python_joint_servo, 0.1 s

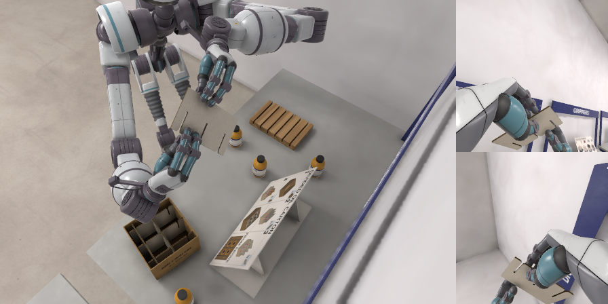R joints 86 16 -4 74 141 -61 13, 827 -184 557, -50 73 47, 81 20 55, 0, tips 22 48 153, 33 67 155, 9 67 154. L joints 134 33 -74 115 24 -65 119, 765 -106 602, 60 -70 -39, -75 -31 -59, 16, tips 21 -40 153, 34 -76 154, 9 -76 155. Torso joints 375. Base. Camera 1317 -330 1213, -51 27 -82, 46 89 1
right.servo_j([1.494, 0.272, -0.063, 1.287, 2.461, -1.061, 0.221])
right.gripper.move(0.000)
right.move_thumb(0.022, 0.048, 0.153)
right.move_index(0.033, 0.067, 0.155)
right.move_middle(0.009, 0.067, 0.154)
left.servo_j([2.333, 0.580, -1.291, 2.012, 0.423, -1.130, 2.080])
left.gripper.move(0.016)
left.move_thumb(0.021, -0.040, 0.153)
left.move_index(0.034, -0.076, 0.154)
left.move_middle(0.009, -0.076, 0.155)
torso.move(0.375)
base.move(0.000, 0.000, 0.000)

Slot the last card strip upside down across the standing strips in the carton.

right.move_thumb(0.025, 0.063, 0.148)
right.move_index(0.032, 0.059, 0.152)
right.move_middle(0.008, 0.060, 0.151)
left.servo_j([2.333, 0.579, -1.291, 2.011, 0.422, -1.130, 2.080])
left.gripper.move(0.011)
left.move_thumb(0.021, -0.043, 0.153)
left.move_index(0.034, -0.073, 0.154)
left.move_middle(0.009, -0.072, 0.154)
